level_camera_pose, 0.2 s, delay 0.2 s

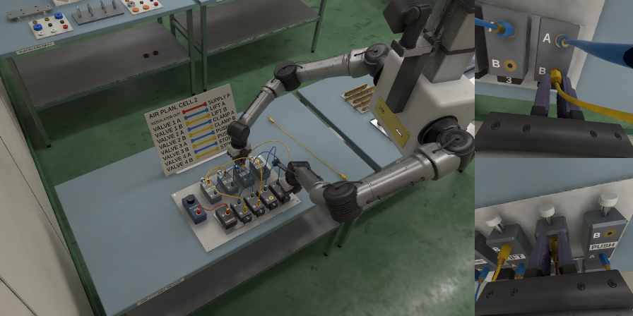R 71 1345 1143, 8 99 -12, 84 0 54, 14. L 268 1345 995, -12 98 18, 84 0 54, 14. Base. Camera 1422, 3 76 65, 100 -4 0
R518836536508599488584500554014 L567836499488598518584500554014 B500500500

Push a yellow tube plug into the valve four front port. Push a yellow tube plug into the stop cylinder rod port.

R518839536508599488584500554004 L567839499489598518585500553004
